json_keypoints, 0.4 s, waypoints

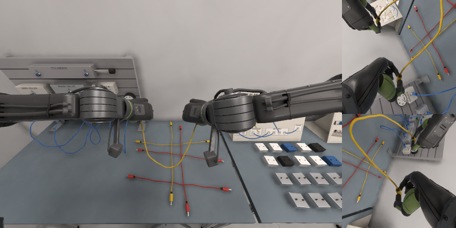R 426 -107 1144, 57 -44 -70, 49 86 -14, 3, tips 17 33 106, 18 58 108, 7 45 63, -10 43 57, -22 42 51. L 450 127 1134, 61 38 -70, -37 91 17, 3, tips 18 -34 106, 18 -58 108, 7 -45 64, -10 -43 57, -22 -42 51. Base. Head 0 40. Camera 108 0 1442, 76 0 -65, 0 -100 0
{"right": {"points": [357.7, -54.4, 1228.1, 420.0, -116.5, 1145.7, 431.3, -96.8, 1142.6], "thumb": [16.6, 33.4, 106.4], "index": [18.3, 57.6, 108.0], "middle": [6.6, 45.0, 63.3], "ring": [-10.0, 43.2, 56.8], "little": [-21.7, 41.9, 51.4]}, "left": {"points": [377.3, 82.1, 1217.9, 445.9, 137.9, 1136.1, 454.4, 117.1, 1132.2], "thumb": [17.9, -33.6, 106.3], "index": [18.3, -57.9, 108.1], "middle": [6.6, -44.8, 63.8], "ring": [-10.0, -42.9, 56.6], "little": [-21.7, -41.9, 51.1]}, "base": [0.0, 0.0, 0.000], "head": [-0.001, 0.700]}

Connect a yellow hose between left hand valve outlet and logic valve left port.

{"right": {"points": [358.3, -56.7, 1228.2, 420.7, -117.7, 1145.3, 430.7, -100.6, 1142.5], "thumb": [16.5, 36.6, 105.4], "index": [19.3, 51.6, 105.1], "middle": [6.6, 45.0, 63.4], "ring": [-10.3, 43.1, 56.0], "little": [-22.0, 41.8, 51.6]}, "left": {"points": [377.1, 79.7, 1218.0, 446.2, 134.8, 1136.2, 454.0, 115.8, 1132.6], "thumb": [18.0, -38.6, 103.9], "index": [19.6, -52.6, 104.9], "middle": [6.6, -44.9, 63.8], "ring": [-10.3, -42.8, 55.8], "little": [-22.0, -41.9, 51.5]}, "base": [2.8, 22.5, 0.009]}
